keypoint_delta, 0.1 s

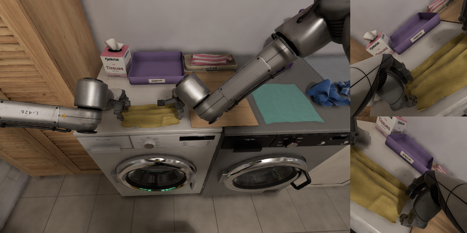R 13 506 470, 0 100 3, -13 -3 99, 47, tips 14 20 134, 25 83 135, 6 82 135, -11 85 131. L -208 503 458, 0 100 3, 1 3 -100, 37, tips 14 -24 134, 25 -77 135, 6 -77 135, -11 -78 132. Base. Head 0 49. Camera 549, 0 76 66, 100 0 0

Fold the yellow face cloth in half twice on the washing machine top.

R502498498501500505499500495t500506500i500496500m500498500r500494500 L503503496500500505500500496t500501500i500499500m501500500r500500500 B500500500
